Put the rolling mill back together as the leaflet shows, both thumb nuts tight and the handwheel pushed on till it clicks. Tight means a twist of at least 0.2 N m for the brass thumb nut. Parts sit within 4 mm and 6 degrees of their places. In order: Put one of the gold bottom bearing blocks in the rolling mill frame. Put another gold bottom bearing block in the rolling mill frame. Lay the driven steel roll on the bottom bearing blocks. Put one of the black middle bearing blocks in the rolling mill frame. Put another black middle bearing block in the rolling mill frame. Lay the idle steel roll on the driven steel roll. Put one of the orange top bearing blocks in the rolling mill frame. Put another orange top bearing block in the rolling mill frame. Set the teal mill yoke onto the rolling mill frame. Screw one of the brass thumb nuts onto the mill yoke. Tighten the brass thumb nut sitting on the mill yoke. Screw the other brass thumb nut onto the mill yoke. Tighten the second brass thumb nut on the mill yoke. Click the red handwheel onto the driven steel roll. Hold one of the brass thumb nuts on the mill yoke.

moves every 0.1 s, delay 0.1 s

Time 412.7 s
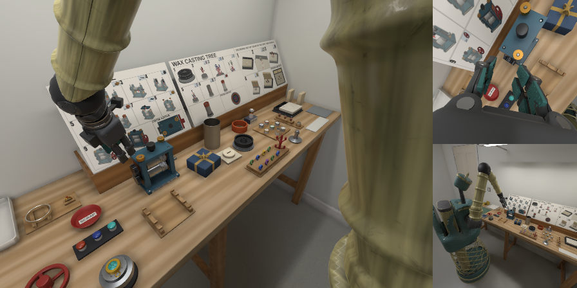C536 R432588365491590543584530455044e517460292 E474535

Re520506530
Re520508531
Re520509532
Re520511533
Re521514534
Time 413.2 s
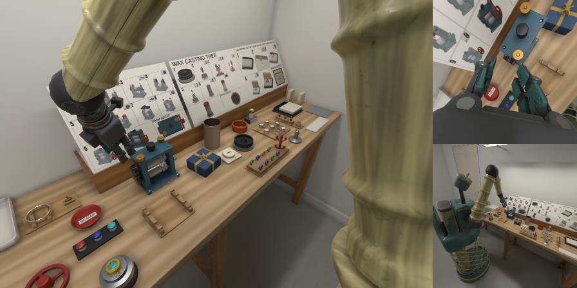C536 R432588365491590542584530454044e528463309 E474535

Re520516535
Re519518535
Re519520535
Re518522535
Re517523534
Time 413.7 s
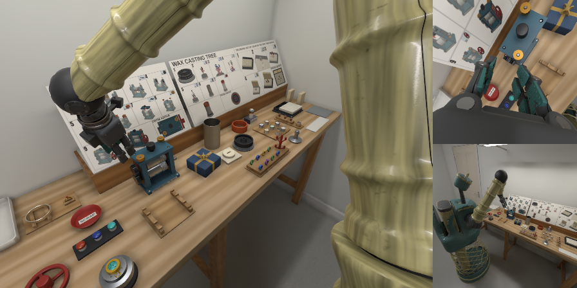C536 R432588365491590542584530454044e539472328 E474535

R498501496501498500506e512521529
R493503485504492499500e500509512
R488506475506486498500
R485507469507484498500
R486508469507483498500e484494489
